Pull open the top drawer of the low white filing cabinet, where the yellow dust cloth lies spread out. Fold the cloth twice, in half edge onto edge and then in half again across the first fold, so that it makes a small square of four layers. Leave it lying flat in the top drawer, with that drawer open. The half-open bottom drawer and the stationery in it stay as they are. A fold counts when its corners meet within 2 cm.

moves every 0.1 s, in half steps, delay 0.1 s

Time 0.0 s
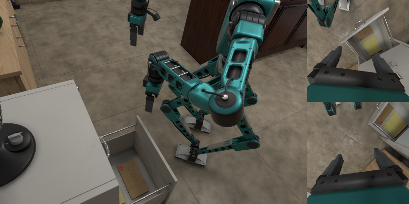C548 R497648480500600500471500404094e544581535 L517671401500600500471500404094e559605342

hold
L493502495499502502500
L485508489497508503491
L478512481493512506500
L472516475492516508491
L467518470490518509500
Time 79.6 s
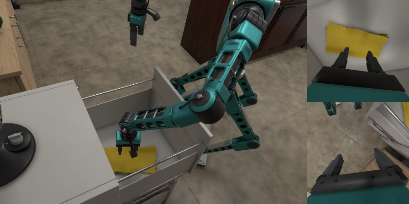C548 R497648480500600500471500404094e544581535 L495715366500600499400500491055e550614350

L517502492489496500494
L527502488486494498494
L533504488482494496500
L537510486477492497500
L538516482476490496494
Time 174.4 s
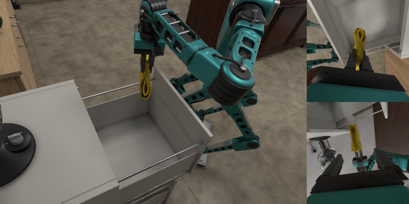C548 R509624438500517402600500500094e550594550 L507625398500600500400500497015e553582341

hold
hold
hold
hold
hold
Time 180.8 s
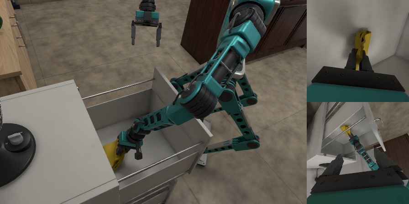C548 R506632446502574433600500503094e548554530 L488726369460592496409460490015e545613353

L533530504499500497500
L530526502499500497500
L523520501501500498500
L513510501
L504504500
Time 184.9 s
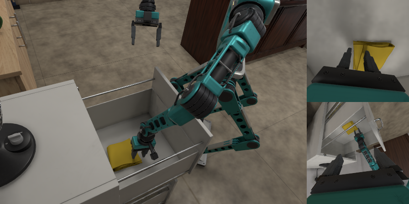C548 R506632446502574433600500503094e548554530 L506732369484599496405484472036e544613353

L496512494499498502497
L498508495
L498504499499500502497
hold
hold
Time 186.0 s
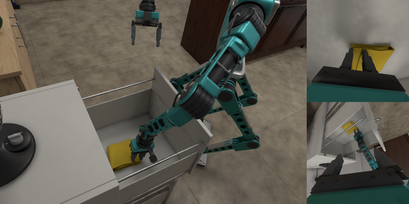C548 R506632446502574433600500503094e548554530 L505735368484599495406483471033e543615355

L498508499
L500510500
L500510500
L500508500
L499508502
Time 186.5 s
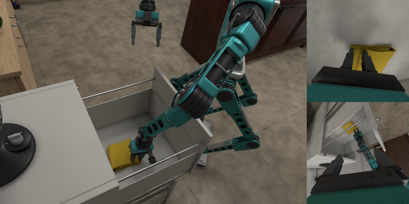C548 R506632446502574433600500503094e548554530 L504737368483598495406483471027e542617357

hold
hold
L501506503500500500497
L503506503500500504500
L507506503499500506500
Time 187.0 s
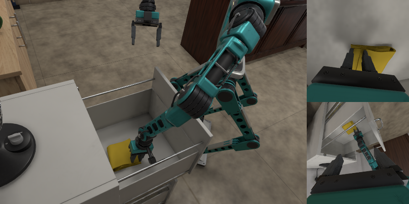C548 R506632446502574433600500503094e548555530 L504737368482598495406481471027e543617356

L507506503498500504500
L507506503498500504497
L510506502499500506500
L508506501498500504497
hold
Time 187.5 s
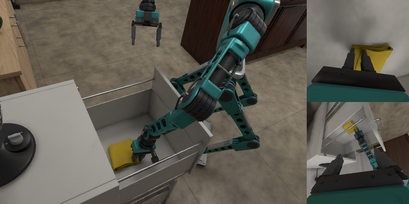C548 R506632446502574433600500503094e548555530 L505737368476597493407475472021e546618355

L504506502501500498497
hold
L504506502500500500497
hold
hold
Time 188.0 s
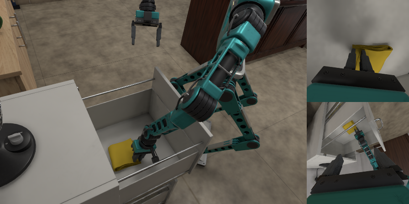C548 R506632446502574433600500503094e548555530 L505737368476597493408475471017e546618355

L506506501499502502497
L508508501498502504500
L508508501498500506497
L508506501497500507500
L508506501498500510497
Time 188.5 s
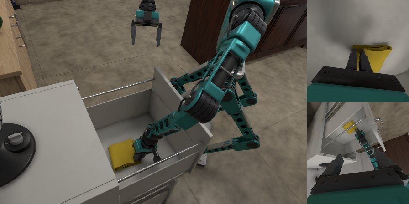C548 R506632446502574433600500503094e548555530 L506737369471595491409469472012e549619354

L507506503498500510500
L504506502498500506497
hold
L500504500500500500505
hold
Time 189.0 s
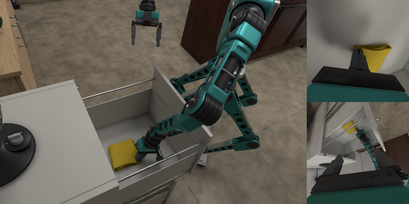C548 R506632446502574433600500503094e548555530 L507737369466593490411465473003e551620353

hold
hold
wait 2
L502500501502500496500
L502496501502500494500
L500492500501500494500
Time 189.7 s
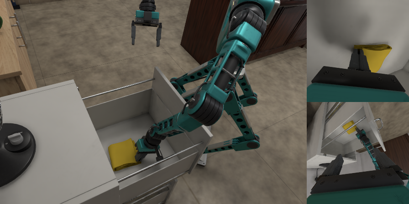C548 R506632446502574433600500503094e548555530 L507737369468594491410466472005e550619353

L498488499501500492505
L498488499502500490500
L498490499503500488513
L496494498503500488500
L493498497502500490508
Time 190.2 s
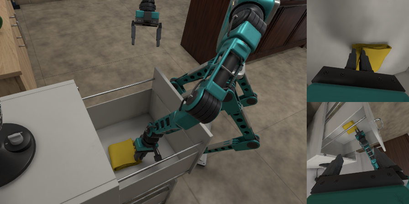C548 R506632446502574433600500503094e548554530 L506734369477597493407476472018e547616353

L492500499502500490500
L492498499505500489505e477490512
L492498499504500491500
L490500498501500492504
L492502499501500492500
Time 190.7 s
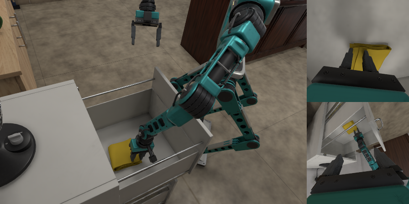C548 R506632446502574433600500503094e548554530 L504734368485599496405485471035e542614355

L494500499502500494500
L497500501502500496500
hold
L500500500
hold
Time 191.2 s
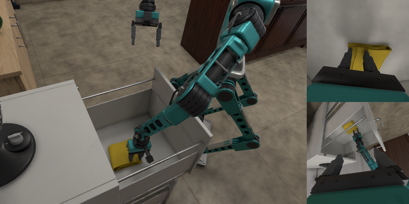C548 R506632446502574433600500503094e548554530 L503734368489599497405488471035e541614356

L500500500500500500505
L500502500
L502504501
L503506499
L503506499
L502506501
L500508500
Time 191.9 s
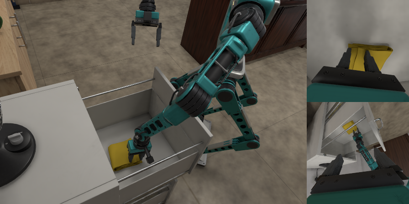C548 R506632446502574433600500503094e548554530 L504736368489599497405488471040e541615357

L500508500
L502508501
L502508501
L500510500
L502510501
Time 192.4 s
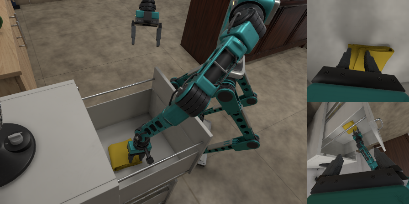C548 R506632446502574433600500503094e548554530 L503737368488599497405488471040e541617358

L502508501500500500497
L504508502
L506508502
L508508501499500502497
L510508502
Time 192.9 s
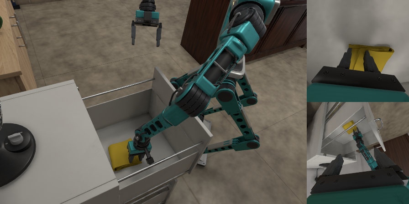C548 R506632446502574433600500503094e548554530 L504737368486599496405486471035e541617358

L508508501500500500497
hold
hold
L506506501500502500500
L506504501498502504497
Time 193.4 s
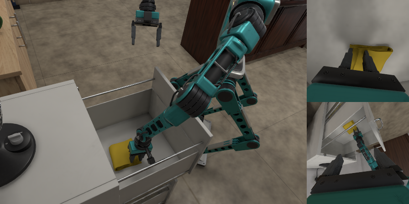C548 R506632446502574433600500503094e548554530 L504737368485599496405485471033e541617357

L508506501
L508506501499500502497
L508506501499500502500
L508506501499500502497
L508506501499500502500
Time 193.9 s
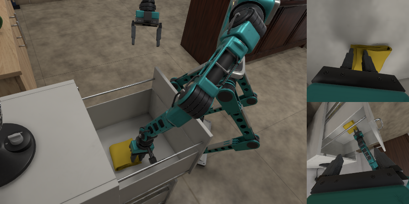C548 R506632446502574433600500503094e548554530 L505737368482598495406481471026e543617356

L508506501498500504497
hold
hold
hold
L506506501497500501500
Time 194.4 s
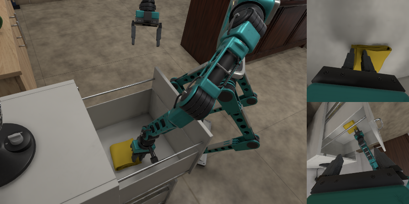C548 R506632446502574433600500503094e548554530 L505737369479598494407479471024e544617356

L506506501498500504500
L506506501498500506500
L504506500498500506500
L504506500498500504500
L504504500498500504500
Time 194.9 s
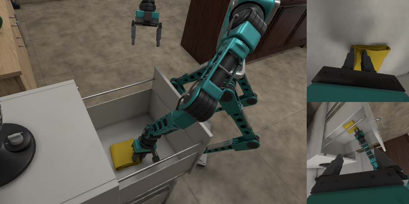C548 R506632446502574433600500503094e548554530 L505737369474596493408473472024e547618354

hold
hold
hold
L504506500502502496500
L503504499502502494497
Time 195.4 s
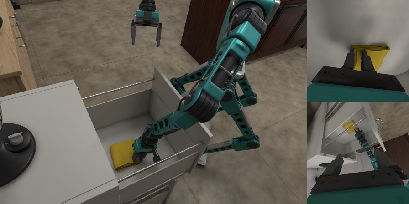C548 R506632446502574433600500503094e548554530 L506737369474596493408473472024e547618354

L504504500499500497500
L504506500497500501497
L504506500499500502500
L504504500499500502500
hold
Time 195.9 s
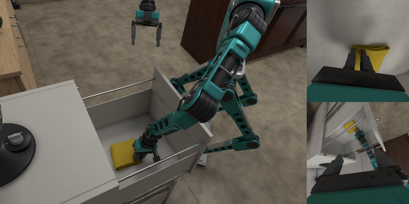C548 R506632446502574433600500503094e548554530 L506737369473596492408472472019e547618354

hold
hold
L504502500
L504498500501500498500
L503494499502500496497
L500490500500500496496
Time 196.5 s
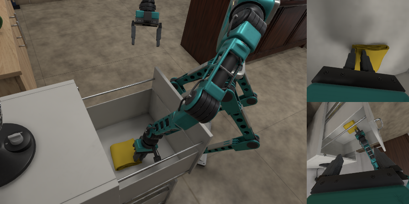C548 R506632446502574433600500503094e548554530 L506736369474596493408473472019e547617353

L500486500500500496490
L499484502502500496507
L498482504502500494500
L497482503501500494518
L496482505502500494500
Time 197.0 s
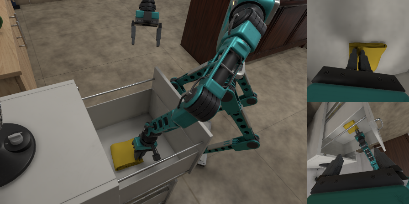C548 R506632446502574433600500503094e548554530 L506731369478597493407477472020e546613352

L496484505502500494510
L496484505e489486500
L497486507502500496504
L497490507502500496500
L499492508500500496500
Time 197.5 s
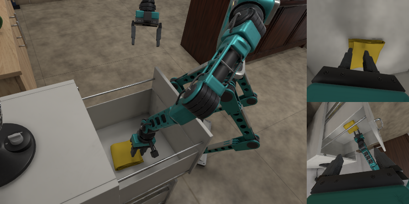C548 R506632446502574433600500503094e548554530 L505727371483598495406482471034e544610352

hold
hold
hold
L501504498500504500500
L503508499501506503500
L503512499501508503500
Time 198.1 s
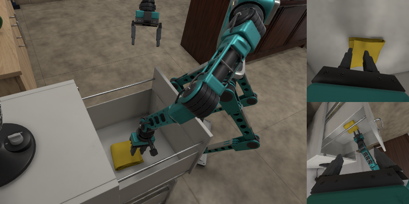C548 R506632446502574433600500503094e548554530 L505728371483598495405482473034e544610352

L503512499499512502500
L503514497499512502500
L502514496499512502500
L502514496499512502500
L502514496499512502500
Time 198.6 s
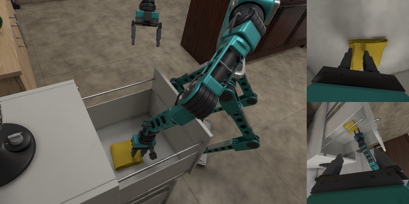C548 R506632446502574433600500503094e548554530 L506731371481598497403480483034e544612353

L503512497499510502500
L501508498499506502500
L501504498
L500502500500502500500
L500500500
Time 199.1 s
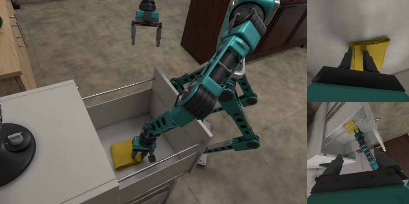C548 R506632446502574433600500503094e548554530 L506734370479598498403479490034e544613354

hold
hold
L502506501
L504512502
L504514502
L500512500
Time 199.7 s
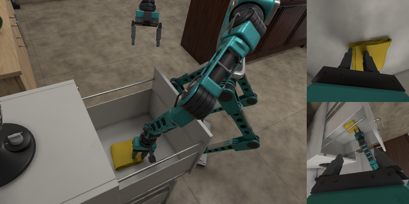C548 R506632446502574433600500503094e548554530 L507735370479598498403479490034e544615354

L499510502
L500508500
L500506500
L502504501500500500497
L502504501501500503500
